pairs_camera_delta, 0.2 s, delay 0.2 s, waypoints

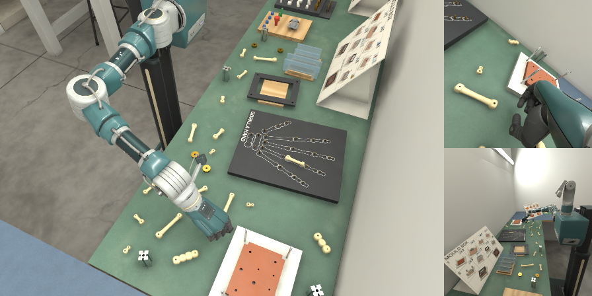R -20 223 890, 0 59 80, 87 39 -29, 5, tips 18 32 106, 18 61 108, 6 43 74, -10 40 66, -21 39 60. Base. Camera 877, -1 -60 -80

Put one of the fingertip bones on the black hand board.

position x=-20 y=+17 z=-8 rotation rx=-0.5 ry=-4.8 rz=-6.4 grip=+1 thumb thumb_x=+0 thumb_y=+1 thumb_z=+0 index index_x=+0 index_y=+0 index_z=+0 middle middle_x=+0 middle_y=+0 middle_z=+0 ring ring_x=+0 ring_y=+0 ring_z=-1 little little_x=-1 little_y=+1 little_z=-1 | base forward=+0 left=+0 turn_left=+0.0
